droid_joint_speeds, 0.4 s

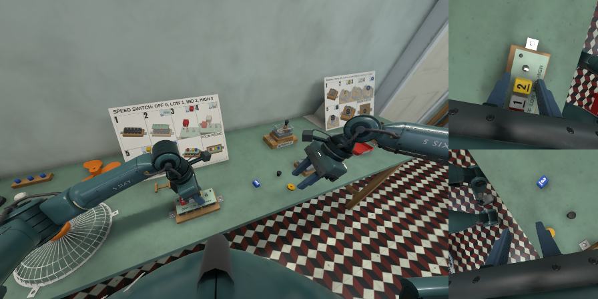R joints 104 72 -112 115 -71 64 -49, 401 -253 128, 2 40 -92, 100 -7 -1, 42. L joints 51 35 -62 116 -116 89 -2, 399 71 61, 8 -27 -96, -95 -32 1, 42. Torso joints 354. Base. Camera 113 -3 510, 75 -3 -66, -4 -100 0

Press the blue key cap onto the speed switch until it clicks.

[0.00, 0.00, 0.00, 0.00, 0.00, 0.00, -0.01, 0.62, 0.21, -0.25, 0.06, -0.06, 0.08, 0.17, 0.25, 0.62, 0.000, 0.000, 0.000, 0.000]
